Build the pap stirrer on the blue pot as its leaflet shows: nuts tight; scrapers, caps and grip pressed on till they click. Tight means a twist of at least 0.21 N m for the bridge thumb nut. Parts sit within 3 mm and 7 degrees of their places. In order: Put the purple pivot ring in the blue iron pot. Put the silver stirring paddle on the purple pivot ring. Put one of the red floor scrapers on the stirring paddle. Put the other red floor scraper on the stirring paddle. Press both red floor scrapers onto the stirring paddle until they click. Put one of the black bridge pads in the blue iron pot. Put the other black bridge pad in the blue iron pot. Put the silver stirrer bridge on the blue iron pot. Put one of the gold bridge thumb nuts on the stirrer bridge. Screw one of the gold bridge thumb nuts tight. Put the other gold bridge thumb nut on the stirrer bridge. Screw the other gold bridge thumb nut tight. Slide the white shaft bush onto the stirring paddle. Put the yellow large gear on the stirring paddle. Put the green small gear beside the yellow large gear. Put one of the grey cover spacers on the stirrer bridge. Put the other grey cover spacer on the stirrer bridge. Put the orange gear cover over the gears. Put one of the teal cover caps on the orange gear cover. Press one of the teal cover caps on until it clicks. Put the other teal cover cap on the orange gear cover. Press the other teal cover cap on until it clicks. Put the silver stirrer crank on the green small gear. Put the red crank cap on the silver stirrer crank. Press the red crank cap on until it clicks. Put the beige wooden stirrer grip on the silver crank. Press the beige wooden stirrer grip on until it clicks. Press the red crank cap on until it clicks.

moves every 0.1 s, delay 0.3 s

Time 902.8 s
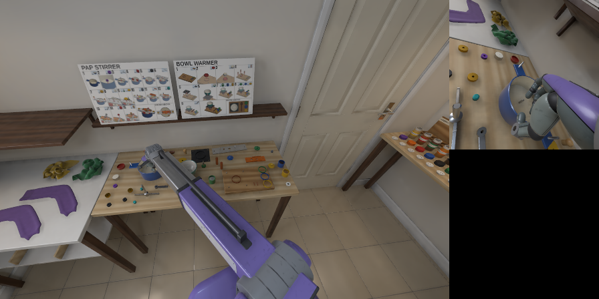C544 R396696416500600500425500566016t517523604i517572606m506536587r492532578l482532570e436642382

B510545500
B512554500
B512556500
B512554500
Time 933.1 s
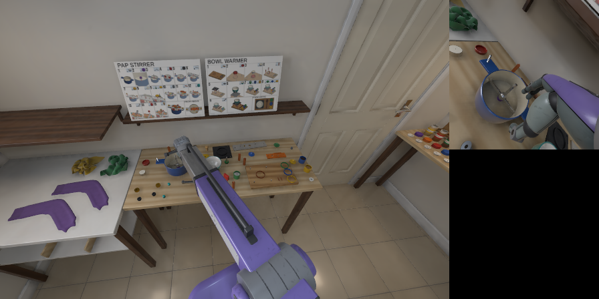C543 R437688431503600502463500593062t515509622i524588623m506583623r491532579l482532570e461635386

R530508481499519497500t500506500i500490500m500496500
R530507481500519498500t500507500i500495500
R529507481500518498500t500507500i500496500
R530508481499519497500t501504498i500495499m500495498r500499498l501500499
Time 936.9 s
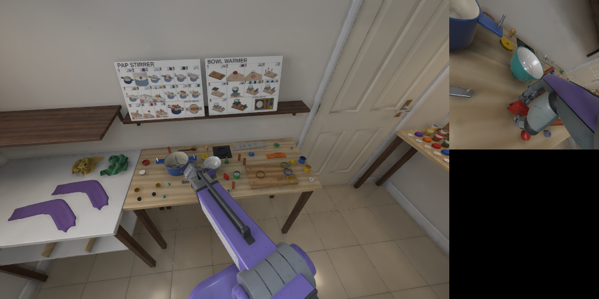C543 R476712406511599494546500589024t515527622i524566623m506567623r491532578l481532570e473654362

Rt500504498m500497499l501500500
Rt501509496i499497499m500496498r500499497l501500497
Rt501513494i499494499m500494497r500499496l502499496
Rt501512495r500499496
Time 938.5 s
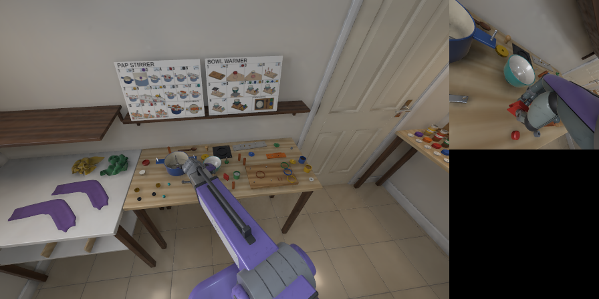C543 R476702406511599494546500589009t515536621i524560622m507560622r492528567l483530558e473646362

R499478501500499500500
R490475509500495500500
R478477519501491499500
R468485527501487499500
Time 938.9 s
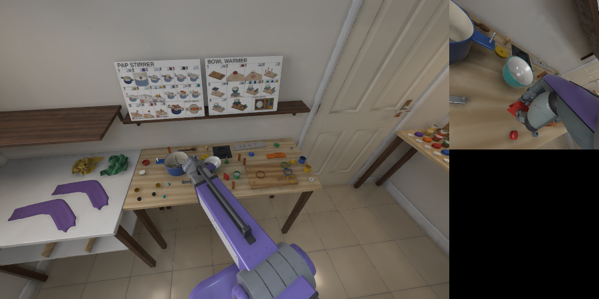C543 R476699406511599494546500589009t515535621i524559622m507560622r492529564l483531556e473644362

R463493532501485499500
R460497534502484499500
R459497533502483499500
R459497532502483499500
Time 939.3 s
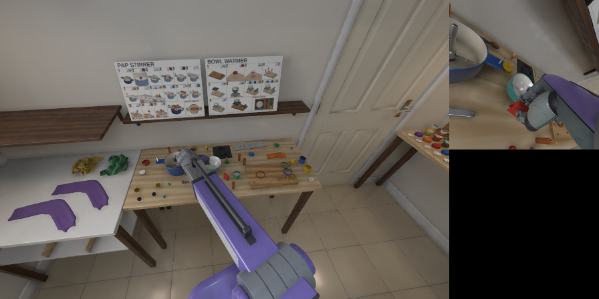C543 R465691415513599496533499595009t515535621i524559622m507560622r492528564l483531556e468638367

R459497533502483500500
R462498532502484500500
R465499529502485500500
R472500523502488500500
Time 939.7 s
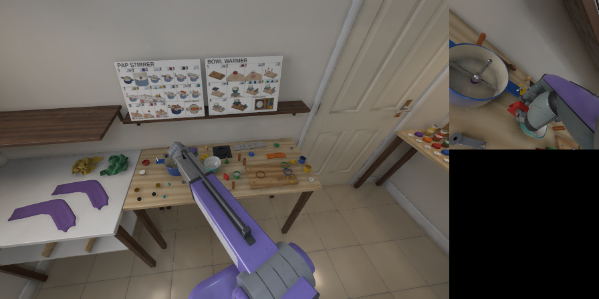C543 R448690429516599502509497600009t515535621i524559622m507560622r492528564l483531556e456638378

R480500516501492501500
R490499509501496501500
hold
R501499499
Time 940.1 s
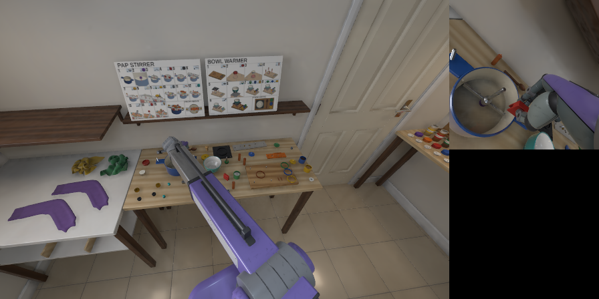C543 R434690441516598506490495599009t515535621i524559622m507560622r492528564l483531556e447638389

hold
hold
hold
R501507500499500501500
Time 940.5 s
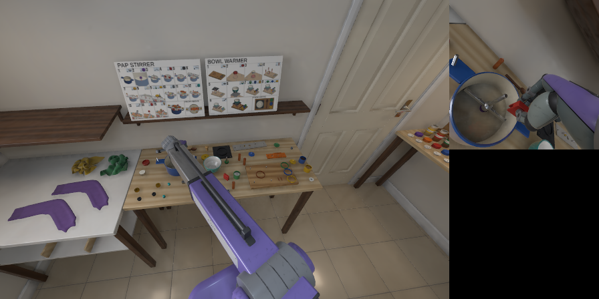C543 R432690442515599507488495599009t515535621i524559622m507560622r492528564l483531556e446638391

R501515500499501502500t502510497m499494497
R501522501499501502500
R500523500
R500521500500500501500
R501516499
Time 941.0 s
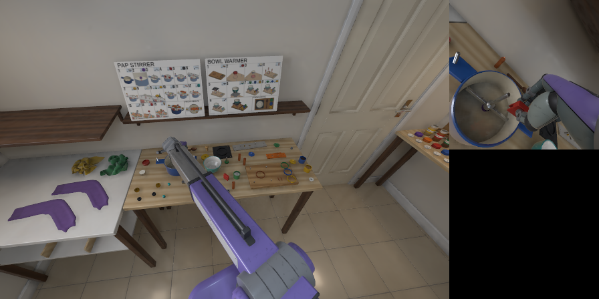C543 R432693442514599506488495599009t515535621i524559622m507560622r492528564l483531556e446641392

R502508499
R501502499
Rm500496499
hold
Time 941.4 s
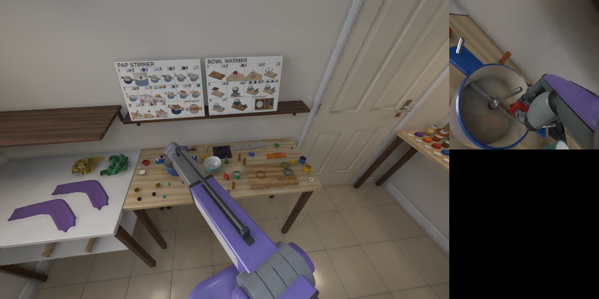C543 R432702443513599506489496599010t516535621i524559622m506559622r492528564l483531556e446649392

hold
hold
hold
R502498500
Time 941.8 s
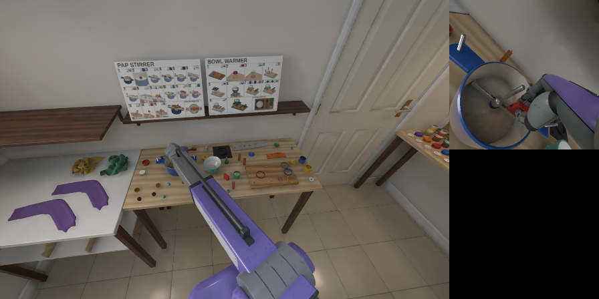C543 R432703442513599506489496599010t516535621i524559622m507559622r492528564l483531556e446650392

hold
hold
hold
R501499500499500498500
R502500500498499496500
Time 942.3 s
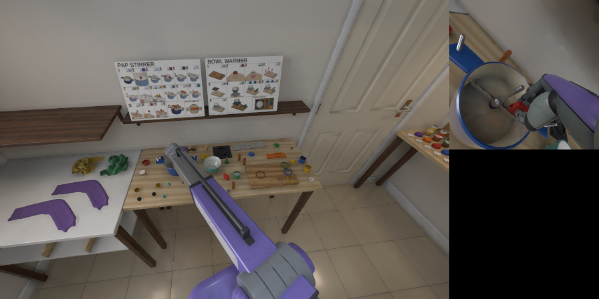C543 R432703443513599506489496599010t516535621i524559622m507559622r492528564l483531556e446649392

R501502500
R501504499
R501503499500501500500
R502501500
R501501500500500500500
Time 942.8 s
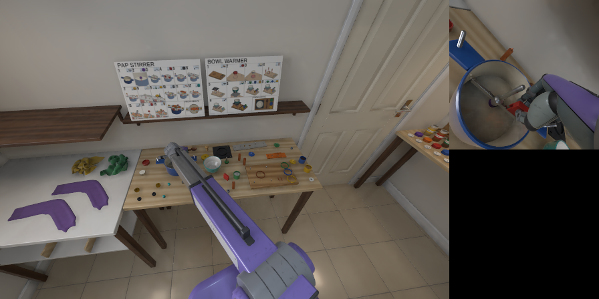C543 R432704443516599504488498599010t516535621i524559622m507559622r492528564l483531556e445649393

R501501499500498500500
R501500499501499500500
R502500500501501500500
R501501500500501500500
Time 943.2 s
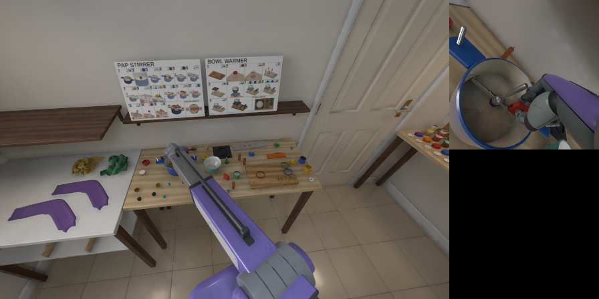C543 R433705443517599504489498599010t516535621i524559622m507559622r492528564l483531556e445651393

R501501500500499500500
R501501499
R502500499500500500500
R501500499
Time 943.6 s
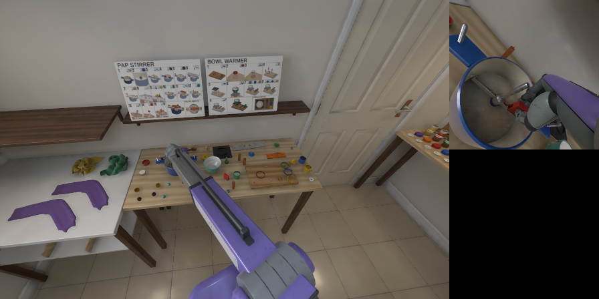C543 R433706443517598505488497599010t516535621i524559622m507559622r492528564l483531556e445652393

hold
hold
hold
R501502500498500501500
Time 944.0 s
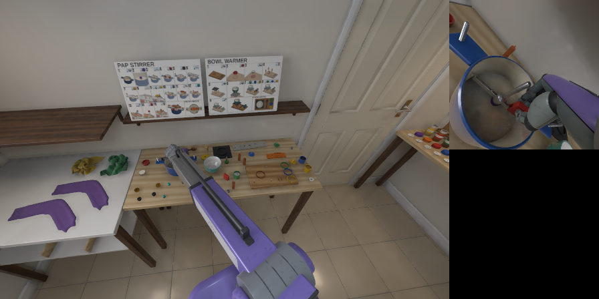C543 R433707443517598505488497599010t516535621i524559622m507559622r492528564l483531556e445652393

R501505501497501501500
R502506501497501500500
R502506500497500500500
R501503500
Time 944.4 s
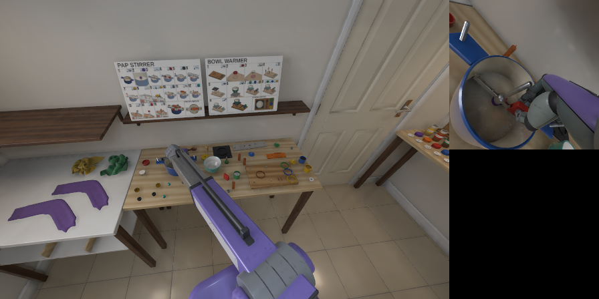C543 R433708443516599503488499599010t516535621i524559622m507559622r492528564l483531556e445652393

R501501500499500500500
hold
hold
Rt500508497i499496499m499496498r500500499
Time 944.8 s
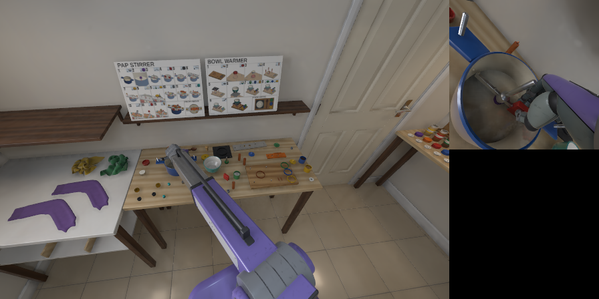C543 R433710443516599500488502599010t516535621i524559622m507559622r492528564l483531556e445654396

Rt500503499i500499499m500499499
Rt500499500i500501500m500501500r499500500
Rr499500500
Rt500499500i500501500m500501500r500500499
Ri500501500m500501500r500500499
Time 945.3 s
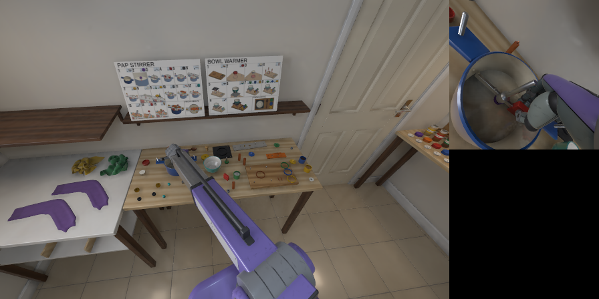C543 R433710443517599499488503599011t515534622i524559622m506560622r492528564l483531556e445654396

Rt500497500i500503501m500503500
Rt500496500i500504501m500504500
Rt500497500i500505500r500500503l500500502
Ri500503500m500502500l500499506
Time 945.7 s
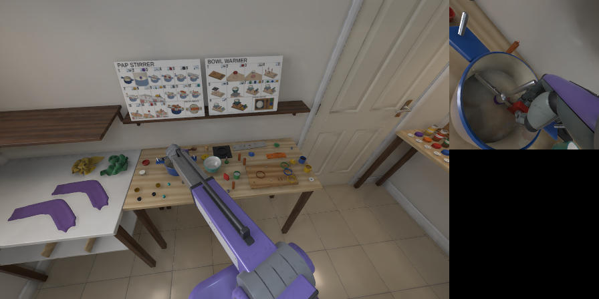C543 R433710443517599499488503599014t515533622i524561622m506561622r492528564l483531556e445654396

R501496499m500501500r500501509l500500510
R501487499r500501506l500500506
R502475499l501500505
R507462498500502500500m500501500r499501503l500501506
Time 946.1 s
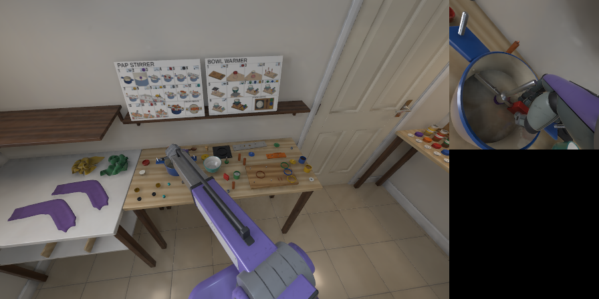C543 R433710443517599499488503599021t515529622i524565623m507565622r492528567l482531560e445654396

R514454496500504501500l500502506
R528460490500509502500r499501503l500502504
R542473485501514502500r500501502l500501502
R550486482501517502500
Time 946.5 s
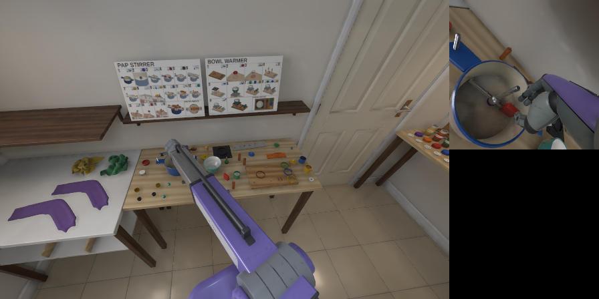C543 R434699442516599499490503599022t515529622i524566623m507566622r492530575l482531567e446646395

R553495480501518503500
R553502480500518503500
R554507480501518502500
R554510480501518502500
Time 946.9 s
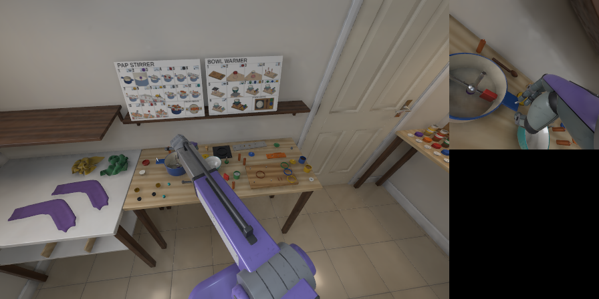C543 R451689436512599497510501599022t515529622i524566623m507566622r491531578l482532570e457636389

R554512480501518502500
R553513480501518502500
R552513480502518502500
R552513480502518502500
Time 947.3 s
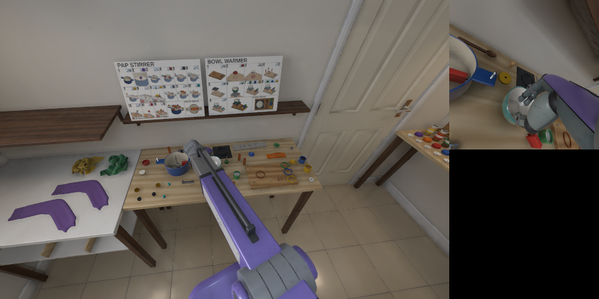C543 R473692428507600496535501594022t515529622i524566623m507566622r491531578l482532570e472637381

R548511482501516501500
R539510486501513501500
R527507490501509500500
R514503495500505500500
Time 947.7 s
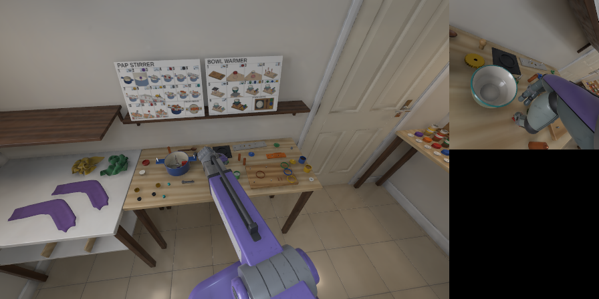C543 R494697420502600498557500582022t515529622i524566623m507566622r491531578l482532570e487642374

hold
hold
hold
hold
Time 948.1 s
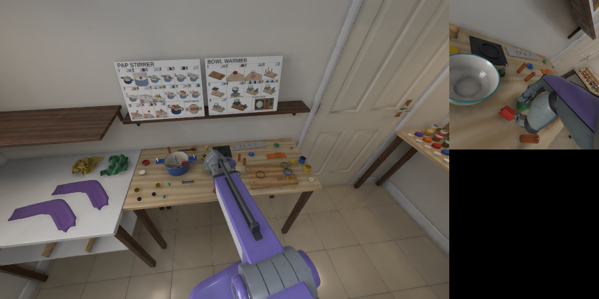C543 R503700416501600499566501575022t515529622i524566623m507566622r491531578l482532570e495644371

hold
R500501500
hold
hold
R501499499
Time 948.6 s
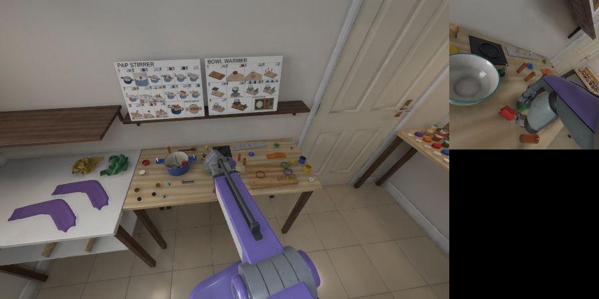C543 R503700416501600498566500575022t515529622i524566623m507566622r491531578l482532570e495644371

hold
R501501499t500497500i500503500m500502500
R500508500501501500500t500496500i500504500m500504500
R499516500
R499520500500502500500
R500521500
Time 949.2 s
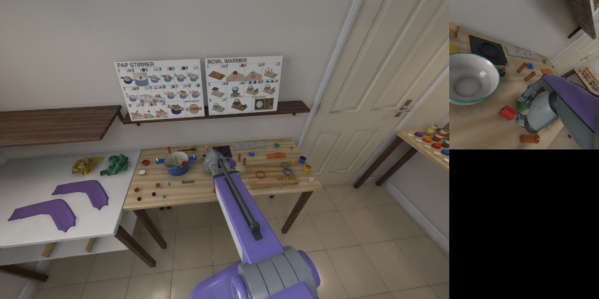C543 R503700416501600498566500575023t515529622i524566623m507567622r491531578l482532570e494645371

R500517500500501500500
R501512499
R501506499
hold
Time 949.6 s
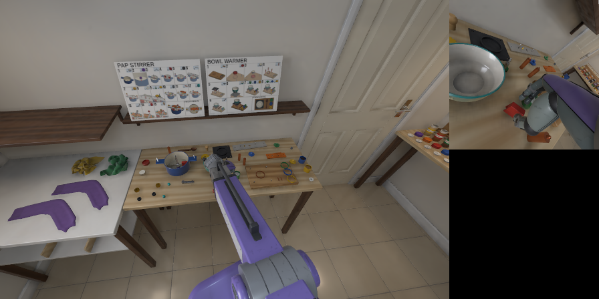C543 R503708417501600499568500573030t515525622i524570623m507570622r491531578l482532570e494651372

hold
Rt500501500i500499500m500499500
Rt500505500i500495500m500496500
Rt500508501i500492500m500492501
Rt500510500m500490500
Rt500504500i500495499m500496500
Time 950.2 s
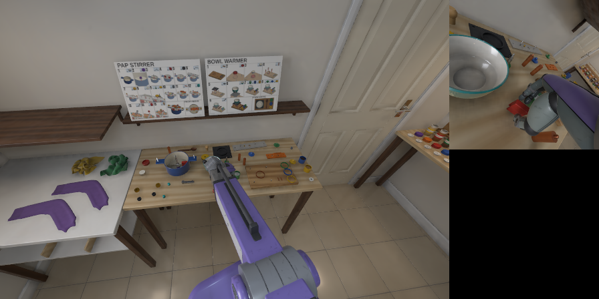C543 R503712416501600499568500573030t515525622i524570623m507570622r491531578l482532570e493654372

Rt500504500i500496499m500496500
Rt500503499i500499500m500498499
Rt501508496i499497499m499496498r500499496l501500498
Rt501513495i499495499m499494497l502499496
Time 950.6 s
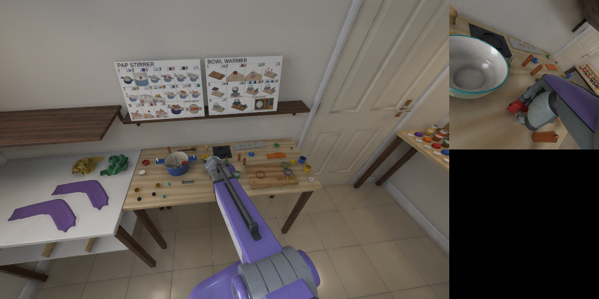C543 R503712416501600499568500573013t515534622i524562623m507561623r491531578l482532570e493654372

Ri499494499r500499496
Rt501510497r500499496l502500496
Rt501510496i499493498m500494498r500499496l501499496
Rr500499496l501499496
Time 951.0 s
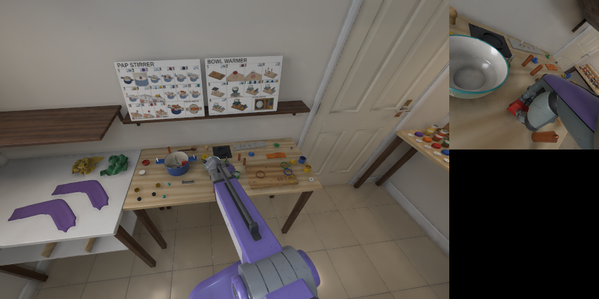C543 R503712416501600499568500573010t515536621i524561622m506560622r492531576l482532568e493654372

R500497500r500499496l501499496
R500493500t501511496r500499496l501500497
R500486499i499495499r500499496l501500497
R501481499r500499496
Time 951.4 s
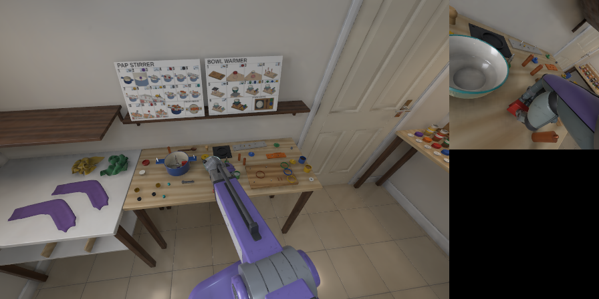C543 R503712416501600499568500573009t515536621i524560622m506560622r492529572l483530563e493654372

R501480499
R501482500i499494498r500500497l500501499
R500488500
hold
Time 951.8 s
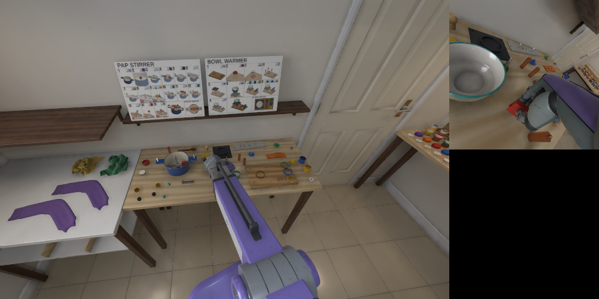C543 R502707416501600499568500573010t515536621i523561622m506560622r492528568l484530559e493650371

Ri499494499r500501497
hold
R501498499
R501487500
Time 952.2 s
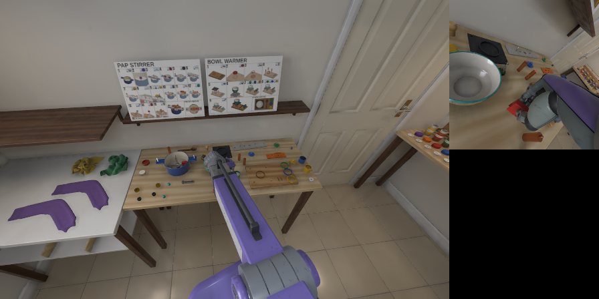C543 R502702416501600499568500573009t515536621i523560622m506560622r492528566l483531557e493646371

R497476501
R483473504500495500500
R466475508500490500500
R454481511501487500500
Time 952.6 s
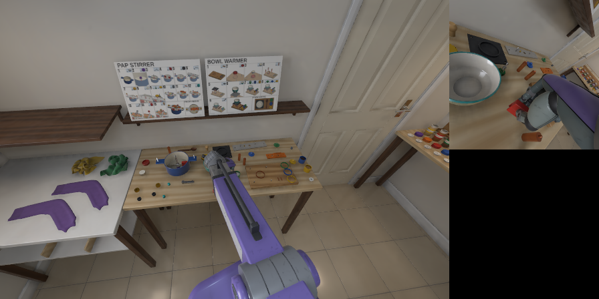C543 R502700416501600499568500573009t515536621i523560622m506560622r492529564l483531557e493644371

R448487513501485501500
R446490514501484501500
R447490514501485501500
R447491514500485502500
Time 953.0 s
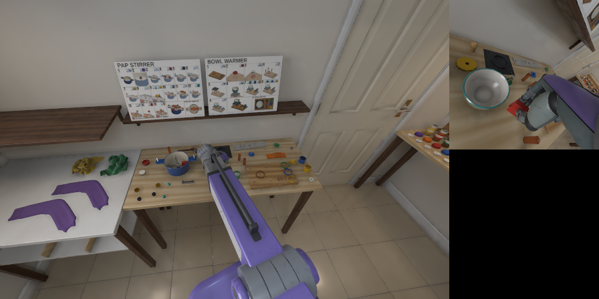C543 R490690420502600499559499581009t515536621i523560622m506560622r492529564l483531557e485636373

R447491514500484502500
R448491514501484502500
R448491514501485501500
R447491514501485501500
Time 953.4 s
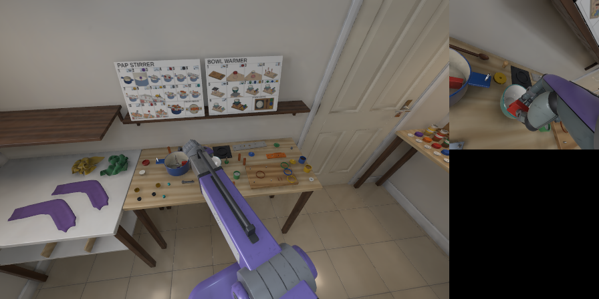C543 R467686426501600500540499592009t515536621i523560622m506560622r492529564l483531557e471633377

R446491514500484502500
R447493513500484502500
R447494514501484502500
R446496514501485502500
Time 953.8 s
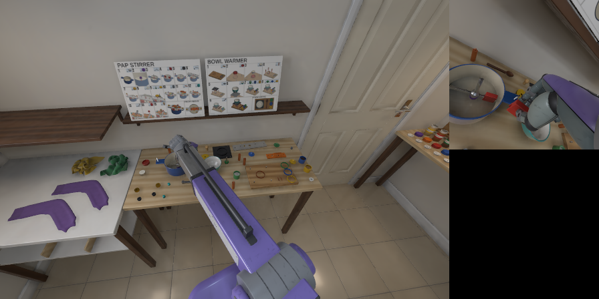C543 R445683432501600501519499598009t515536621i523560622m506560622r492529564l483531557e456631382

R449499513500486502500
R464509510500489502500
R479519506500493501500
R492524502501497501500t501510497
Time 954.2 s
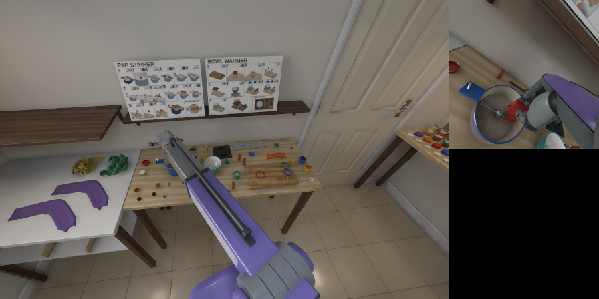C543 R422680438499600501496499600009t515536621i523560622m506560622r492529564l483531557e442629389

R499521500
R502512500
R502503500
hold
